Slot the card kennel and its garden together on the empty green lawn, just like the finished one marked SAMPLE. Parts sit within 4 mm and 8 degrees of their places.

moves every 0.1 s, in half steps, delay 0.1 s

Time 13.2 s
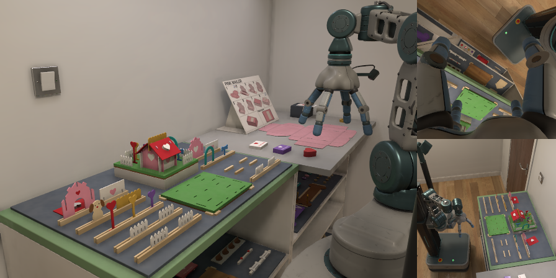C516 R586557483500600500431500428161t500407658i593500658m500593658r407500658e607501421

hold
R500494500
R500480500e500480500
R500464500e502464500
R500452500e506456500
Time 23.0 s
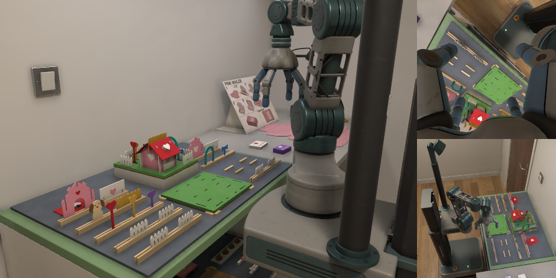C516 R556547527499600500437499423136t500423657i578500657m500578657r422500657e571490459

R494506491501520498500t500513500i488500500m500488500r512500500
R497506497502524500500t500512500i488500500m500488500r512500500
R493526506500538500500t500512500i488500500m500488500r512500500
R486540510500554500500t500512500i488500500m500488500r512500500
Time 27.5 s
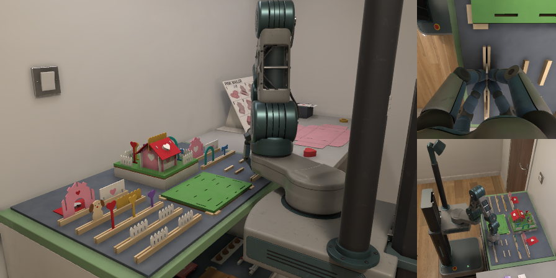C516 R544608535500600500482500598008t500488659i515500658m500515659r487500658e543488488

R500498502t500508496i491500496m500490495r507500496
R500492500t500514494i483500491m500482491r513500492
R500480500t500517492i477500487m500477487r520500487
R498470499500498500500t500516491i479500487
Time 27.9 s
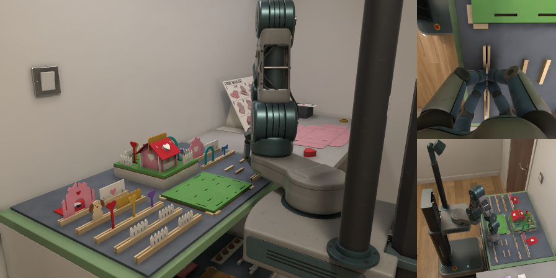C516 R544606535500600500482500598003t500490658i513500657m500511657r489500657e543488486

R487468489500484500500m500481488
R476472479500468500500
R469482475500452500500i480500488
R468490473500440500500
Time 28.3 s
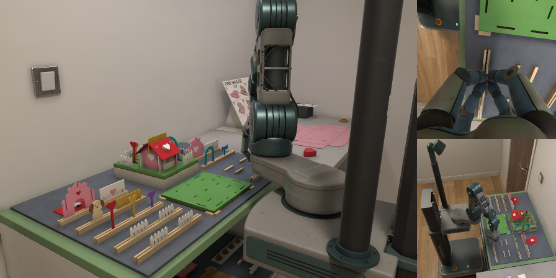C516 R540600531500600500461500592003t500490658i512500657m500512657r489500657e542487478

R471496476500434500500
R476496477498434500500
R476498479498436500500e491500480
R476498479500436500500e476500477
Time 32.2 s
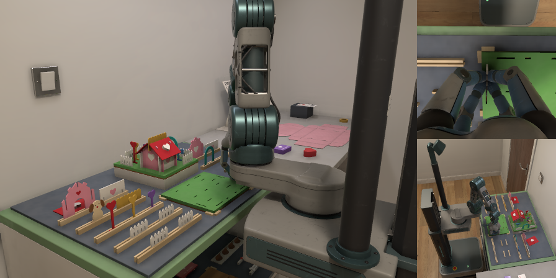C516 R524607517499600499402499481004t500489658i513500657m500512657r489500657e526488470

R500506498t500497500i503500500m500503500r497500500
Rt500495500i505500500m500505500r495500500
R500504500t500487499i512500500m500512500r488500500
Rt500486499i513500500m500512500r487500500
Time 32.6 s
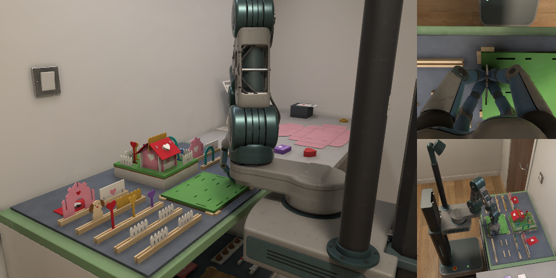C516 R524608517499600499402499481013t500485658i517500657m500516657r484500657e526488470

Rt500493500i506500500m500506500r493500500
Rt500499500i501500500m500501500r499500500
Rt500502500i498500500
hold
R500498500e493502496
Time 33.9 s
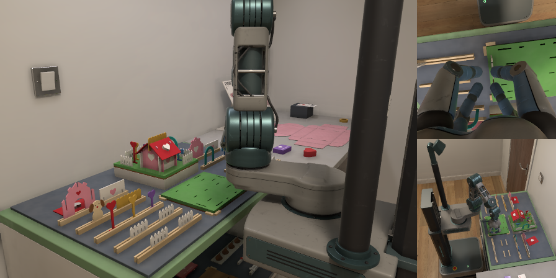C516 R529589523500600500400500505029t500476657i524500657m500524657r476500657e525487461

R555472562500570500500
R555488560500570500500
R552498557500570500500
R550506557500570500500
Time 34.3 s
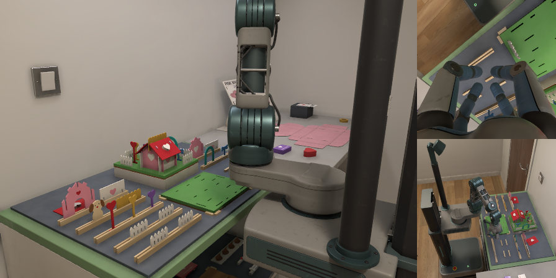C516 R539585534500600500413500548029t500476657i524500657m500524657r476500657e528488469

R550512557500570500500
R552522559502568500500
R552532559502568500500
R552548557500566500500
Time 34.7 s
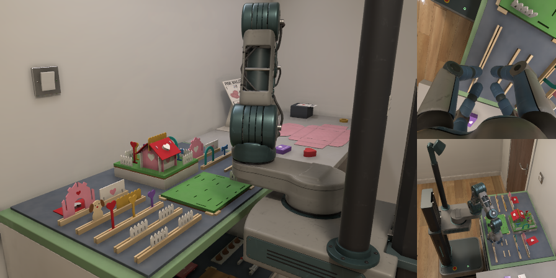C516 R550589546500600500448500585029t500476657i524500657m500524657r476500657e534490482

R549564554500560500500
R532570537502538500500
R514564515502516500500
R500548502
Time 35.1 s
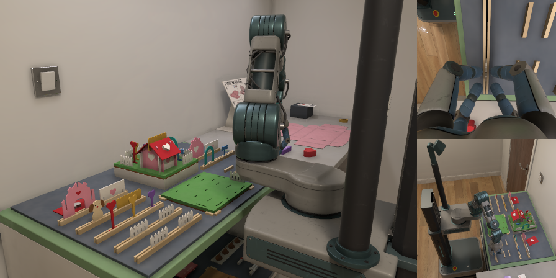C516 R558604556500600499482501598029t500476657i524500657m500524657r476500657e541498499

R500534500
R500518500
R500506498
hold
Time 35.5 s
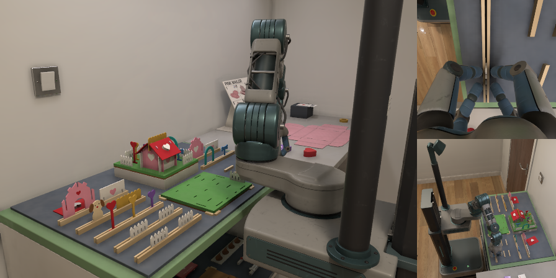C516 R558608556500600500482500598029t500476657i524500657m500524657r476500657e542499501

hold
Rt500504500i496500500m500495500r504500500
hold
Rt500504500i496500500m500495500
Rt500504500i496500500m500495500r504500500
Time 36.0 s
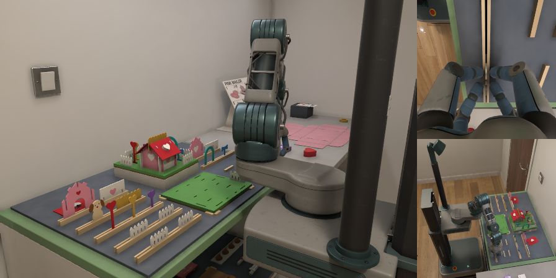C516 R558608556500600500481500598022t500480657i521500657m500520657r479500657e542499501

Rt500504500i496500500m500495500r504500500
Rt500504500i496500500m500495500r504500500
Rt500504500i495500500m500495500r504500500
Rt500504500i495500500m500495500r504500500
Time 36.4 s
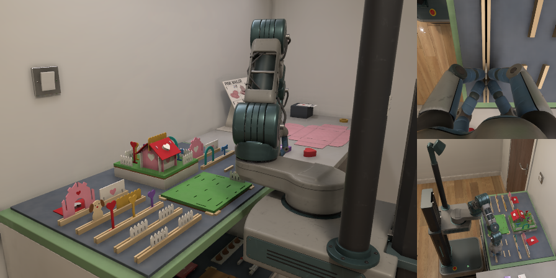C516 R558608556500600500481500598011t500484657i516500657m500515658r484500657e542499501

Ri495500500m500499500r504500500
R500498500t500501500i499500500m500498499r501500500
R500494500t500505497i493500496m500491495r507500496
R500482500t500510494i485500491m500482490r515500491
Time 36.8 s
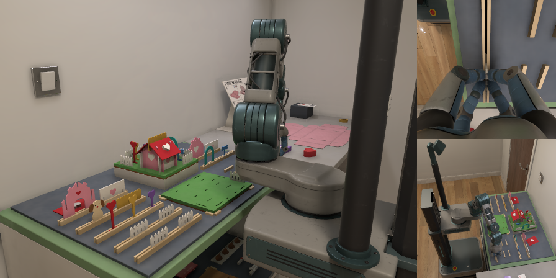C516 R558608555500600500481500598009t500486658i514500658m500514658r486500658e542499501

R498468500t500514492i480500487m500478487r520500488
R488458493500496500500t500512493i481500488r518500489
R473454484500488500500m500481489r515500491
R451452469500468500500i482500489m500482489
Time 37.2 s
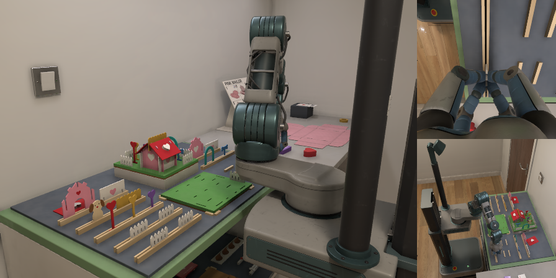C516 R557602555500600500480500598002t500488656i511500656m500509656r490500655e541497498

R431456458500448500500r513500492
R426464453500438500500m500482489r515500491
R429472456498434500500
R434478461498434500500
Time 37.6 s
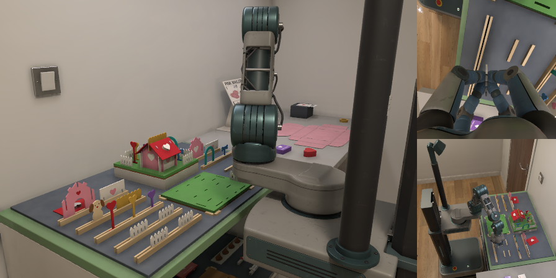C516 R543592546500600501444499583002t500488656i511500656m500509656r491500655e531491483

R437482463500434500500
R438488460500432500500
R438492460498432500500
R436498461498434500500
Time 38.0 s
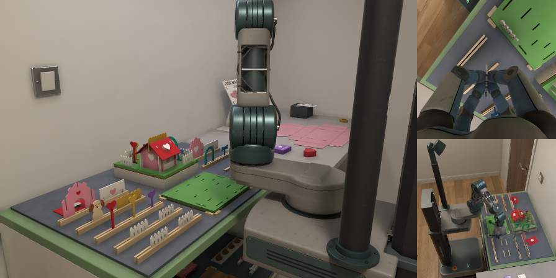C516 R531589539500600501414500552002t500488656i511500656m500510657r490500655e528489475

R432504460500434500500i483500490m500480487r517500490
R429520456500436500500
R431536458500440500500
R451546469500456500500t500510495r518500489
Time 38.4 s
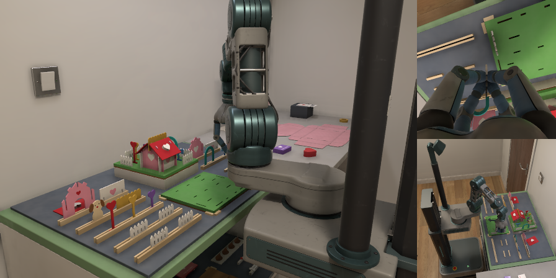C516 R516590530500600500400500505003t500489656i511500656m500511657r489500656e524488468

R473548482500474500500
R490542492500488500500
R495532497
R498516500m499479486r518501488
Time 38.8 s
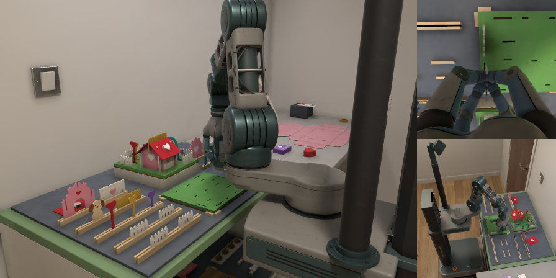C516 R509601525500600500402500482003t500489656i511500656m500511657r489500656e520489472

R500506500
hold
Rt500509495i484501491m499478486r519501488
hold
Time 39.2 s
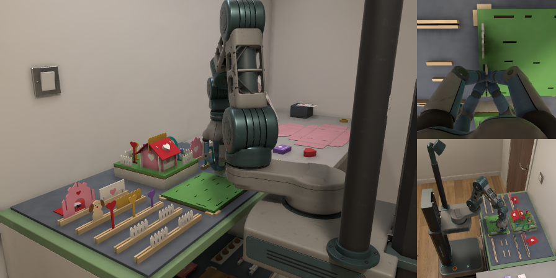C516 R509602525500600500402500482003t500489656i511500656m500511657r489500655e520490472

R504502501499498502500
R509504504497498503500
R512506505495500503500i484501491m499478485r519501488
R505508503i484501491m499478485r519501488
R502508501i484501491m499478485r519501488
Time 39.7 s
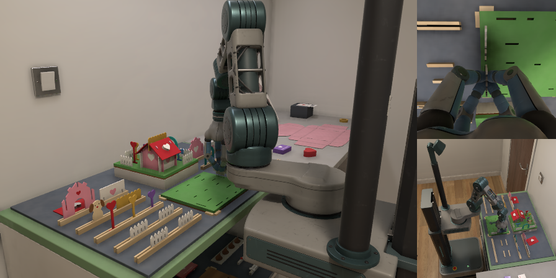C516 R511603526498600498402498481003t500489656i511500656m500511657r489500655e521490475

R500510500i484501491m499478485r519501487
R500510500i484502491m498478485r519502487
R500510500i485502491m498477485r519502487
R500510500t500508496i485502491m498477485r519502488
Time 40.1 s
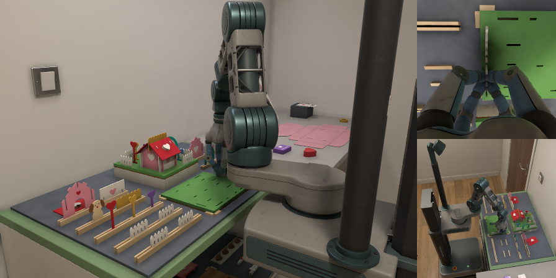C516 R511605526498600497402498481003t500489656i511500656m500511657r489500655e521490476

R500512500i485502491m498477485r520502488
R500510500i485502492m498477485r520502488
R500506500i485502492m498477485r520502488
Ri485502492m498477485r520502487
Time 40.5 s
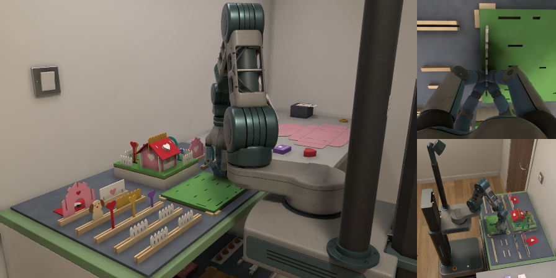C516 R510608526498600497402498481003t500489656i511500656m500511657r489500655e521491478

Ri485502492m498477485r520502487
Ri485502492m498477485r520502487
R500500500i485502492m498477484r520502487
Rt499508496i485502492m498477484r520502487
Rt499508496i485503492m498477484r520502487
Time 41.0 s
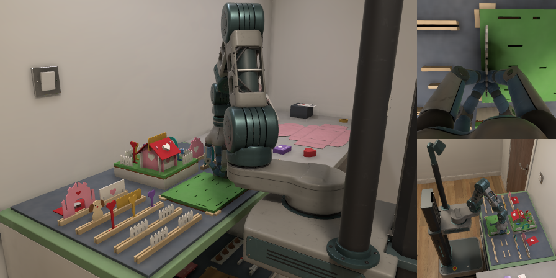C516 R510607526498600497402498481003t500488656i511500656m500511657r489500655e521491478

Rt499508496i486503492m497477484r520502487
Ri486502492m498477485r520502487
R500502500t500503499i493501497m499489494r510501495
Rt500499500i501500500m500501500r499500500
R500504500t500498500i502500500m500502500r498500500
Rt500496500i504500500m500504500r496500500
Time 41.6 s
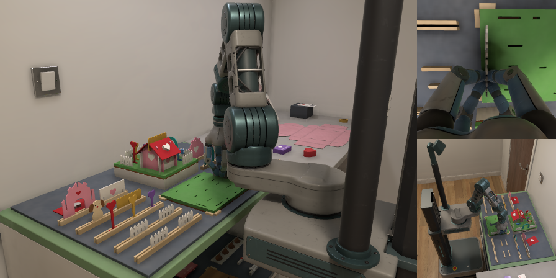C516 R511608526498600498402498481007t500487657i513500657m500513657r487500656e521491478

Rt500490500i510500500m500511500r490500501
Rt500489501i512500500m500512500r487500501
Rt500493501i508500500m500509500r491500501
Ri503500500m500503500r497500501
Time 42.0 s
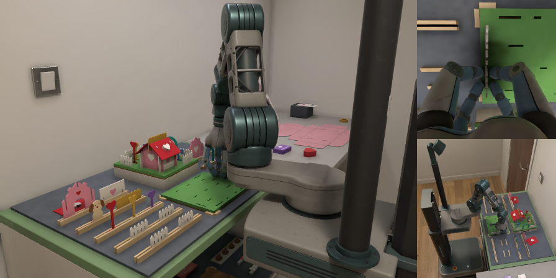C516 R510608526498600498402498481029t500476657i524500657m500524657r476500657e521491478

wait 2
R502498500
hold
R500488500
R500472500
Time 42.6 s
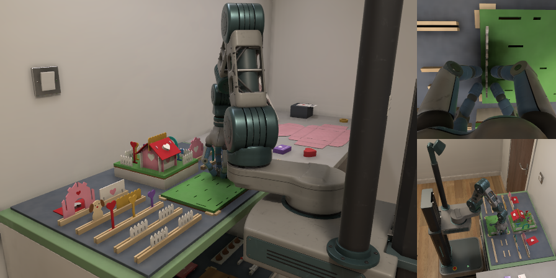C516 R511608526498600497402498481030t500476657i524500657m500524657r476500657e521491478

R498452499
R496434493500504500500
R485422473500518498500
R470418446500536498500
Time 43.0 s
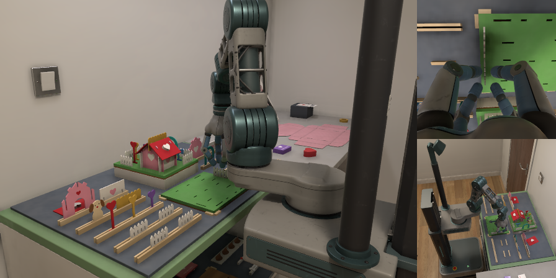C516 R510596525498600498401498484030t500476657i524500657m500524657r476500657e522489471

R455432421501550498500
R447456406501562498500
R444480403500566498500
R445496405498566499500
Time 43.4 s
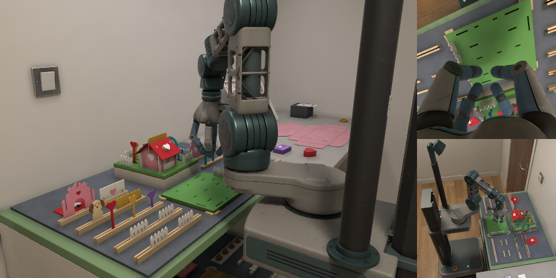C516 R499584505499600500404499528030t500476657i524500657m500524657r476500657e522487445

R448506410500568498500
R450510412500568500500
R450516412498568500500
R450522412498568500500
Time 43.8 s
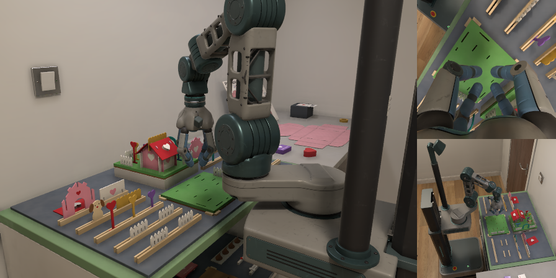C516 R488586486500600500430500571030t500476657i524500657m500524657r476500657e523487433

R447530408498566500500
R444538403500564502500
R447546404500556502500
R451556413499546502500
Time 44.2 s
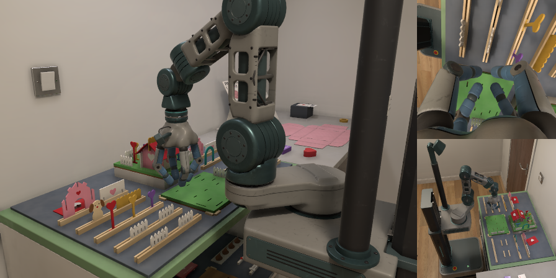C516 R477594466501600501469500595030t500476657i524500657m500524657r476500657e521487427

R466558439499530502500
R481556468
R493548489e465510509
R498536499e473510507
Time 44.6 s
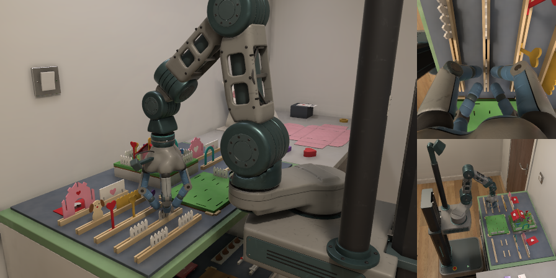C516 R471605457500600500482500598030t500476657i524500657m500524657r476500657e513488429

R502522500e485506504
Re497502503
hold
hold
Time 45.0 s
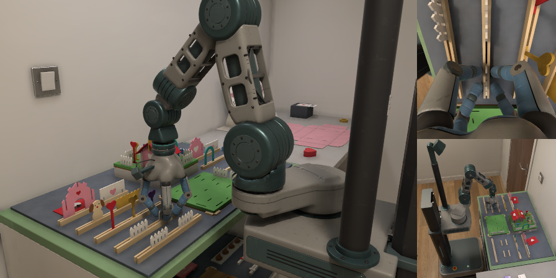C516 R472608457500600500481500598030t500476657i524500657m500524657r476500657e511489430

Rt500501500r501500500
Rt500505500i496500500m500496500r505500500
hold
Rt500505500m500496500r505500500
Rt500505500i496500500m500496500r505500500
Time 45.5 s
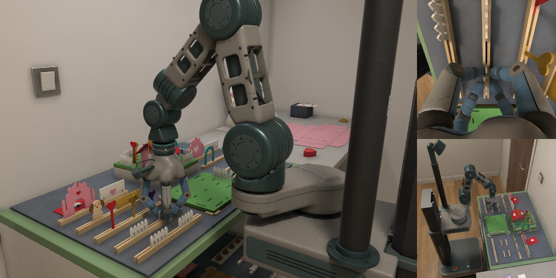C516 R472608457500600500481500598022t500480658i521500657m500521657r480500657e511489430

Rt500505500m500496500r505500500
Rt500505500i496500501m500496500r505500500
Rt500505500i496500500m500496500r505500500
Rt500505500i496500500m500496500r505500500
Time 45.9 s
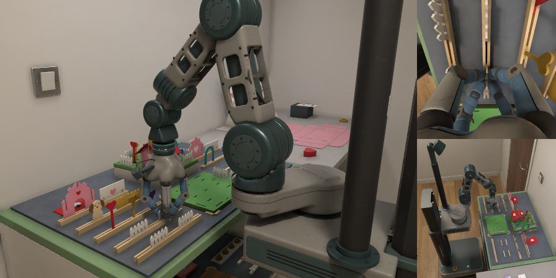C516 R472608457500600500481500598011t500487658i516500657m500516657r486500658e511489430

Rt500500499i495500500m500496500r505500500
Rt500502499i499500500m500499500r502500499
Rt500508496i491500495m500491495r510500494
Rt500513493i484500490m500484490r517500489
Rt500515492i480500488m500480488r521500487
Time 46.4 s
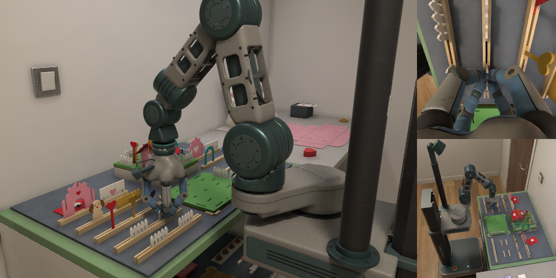C516 R472608457500600500481500598005t500489657i513500657m500513657r489500657e511489430

Rt500510495i488500493m500488493r514500492
R499498502m500490495r513500493
R499496502m500492496
R498486500
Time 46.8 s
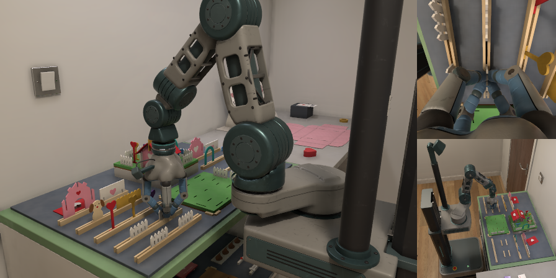C516 R472608457500600500481500598003t500489657i513500656m500511656r489500657e511489430

R498472500t500511494i486499492m500489494r515499491
R506460507t500512493i484499491m500486492r518499489
R517452516t500513492i482499489m500484490r520499487
R540454535t500513493r520499488
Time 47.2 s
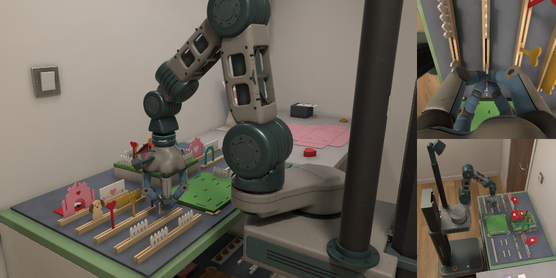C516 R473600459499600500481500598003t500490657i513500656m500512656r489500657e517487426

R566460555i483499490r520499488e535496483
R582470572i483499490r520499488e522498488
R590478578e512500499
R594486583
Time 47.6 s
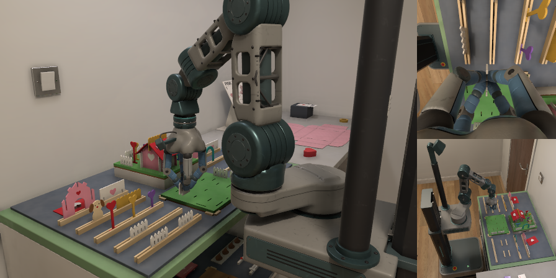C516 R489593473499600500481500598003t500490657i512500656m500512656r489500657e523487424

R594494585
R594500583i483499490m500484491r520499488
R595506581i483499490r520499488
R591514580501502498500i483499490r520499488
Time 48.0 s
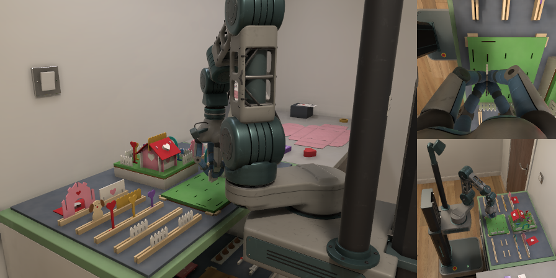C516 R506592488499600500481500598003t500490657i512500656m500512656r489500657e522487429

R585520575i483499490r520499488
R569526559i483499490r520499488
R548530541i483498490r520498488
R527530524i483498490r520498488e506510540
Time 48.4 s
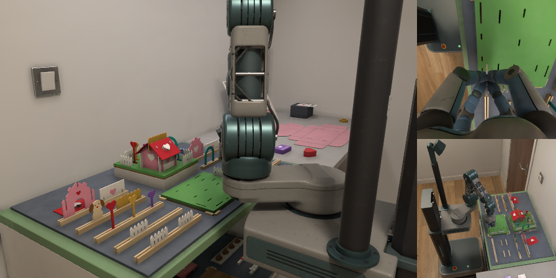C516 R523597502499600500482500598003t500490657i512500656m500512656r489500657e521487444

R511528512i483498490m499484491r520498487e505510526
R502520501i483498490m499484491r520498487
Ri483498490m499484491r520498487
Rt500509496i489498494m499490495r514498492
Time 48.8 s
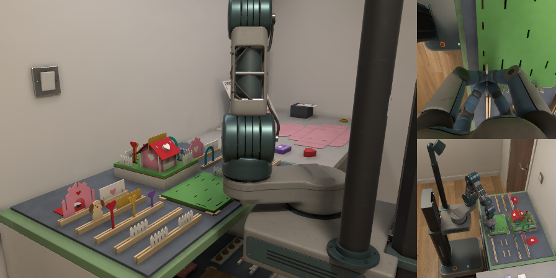C516 R525602505500600500482500598003t500490657i512500656m500512656r489500657e522489451

Ri489498494m499490495r514498492
Ri489498494m499490495r514498492
R502502500t500509495i489498494m499490495r515498492
R505504495i489498494m499490495r515498492
R508506492500498498500i489498494m499490495r515498491
